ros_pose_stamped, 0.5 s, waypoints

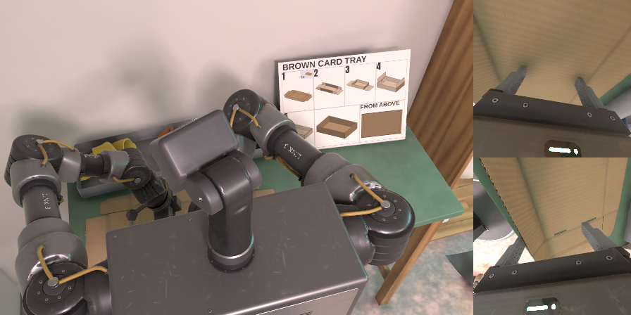R 339 -47 65, 34 -3 -94, 94 -8 34, 110. L 456 81 23, -2 -26 -97, 100 -8 0, 96. Base. Camera -244 54 1203, 59 -14 -79, -25 -97 -2
right_pose: {position: {x: 0.3387, y: -0.0466, z: 0.0649}, orientation: {x: 0.726, y: 0.666, z: 0.118, w: 0.127}}
right_gripper: {position: 0.1100}
left_pose: {position: {x: 0.4557, y: 0.0809, z: 0.0227}, orientation: {x: 0.730, y: 0.671, z: -0.096, w: 0.088}}
left_gripper: {position: 0.0960}
base: {forward: 0.0000, left: 0.0000, turn_left: 0.000}

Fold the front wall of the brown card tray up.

right_pose: {position: {x: 0.3389, y: -0.0465, z: 0.0646}, orientation: {x: 0.726, y: 0.666, z: 0.118, w: 0.127}}
left_pose: {position: {x: 0.4607, y: 0.0769, z: 0.0089}, orientation: {x: 0.728, y: 0.673, z: -0.096, w: 0.088}}
base: {forward: 0.0001, left: 0.0000, turn_left: -0.001}
